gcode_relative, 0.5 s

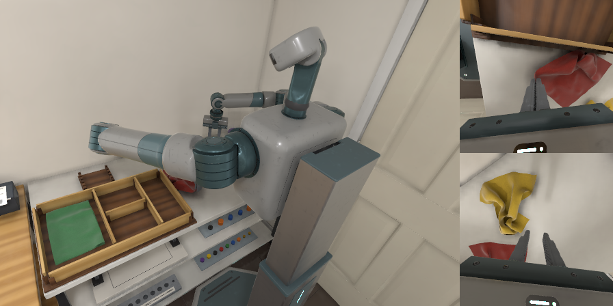R 628 -172 98, 0 0 -100, -62 -79 0, 34. L 417 52 41, 21 -12 -97, 95 26 17, 2. Base. Camera -319 550 855, 62 -56 -56, -60 -79 12

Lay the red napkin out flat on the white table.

T1 G91 G1 X-22.7 Y32.8 Z-21.6 A0.0 B0.0 C17.8 S34.2
T2 G91 G1 X0.0 Y0.0 Z0.0 A0.0 B0.0 C0.0 S5.2
